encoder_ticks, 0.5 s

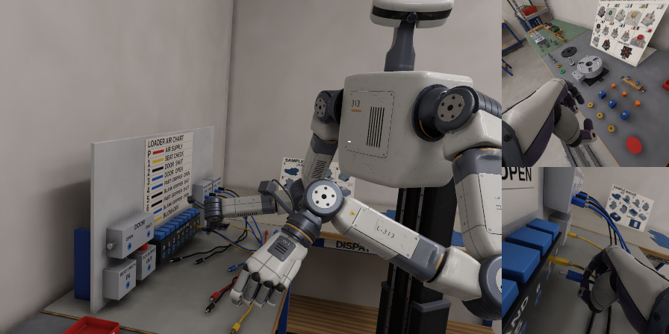R joints -5 22 19 77 -32 -88 126, 296 -651 51, 7 -43 -90, -72 -64 26, 0, tips 19 38 105, 20 47 106, 7 45 63, -10 43 55, -22 42 51. L joints 14 32 -28 120 6 -84 79, 525 197 228, 20 -29 -93, -82 -57 0, 18, tips 17 -24 106, 17 -70 107, 6 -44 74, -10 -40 66, -22 -39 60. Torso joints 937. Base. Camera 804 788 574, -41 -90 -16, -91 41 7
1991,2303,2267,2926,1680,1042,3481,0,19,38,105,20,47,106,7,45,63,-10,43,55,-22,42,51,2206,2413,1726,3415,2122,1088,2944,18,17,-24,106,17,-70,107,6,-44,74,-10,-40,66,-22,-39,60,937,0,0,2048

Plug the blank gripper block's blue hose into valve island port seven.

2010,2305,2260,2882,1673,1063,3497,0,20,54,96,23,32,95,7,46,61,-11,44,54,-22,42,49,2206,2413,1726,3415,2122,1088,2944,19,17,-23,106,17,-70,107,6,-44,74,-10,-40,65,-22,-39,60,937,0,0,2048
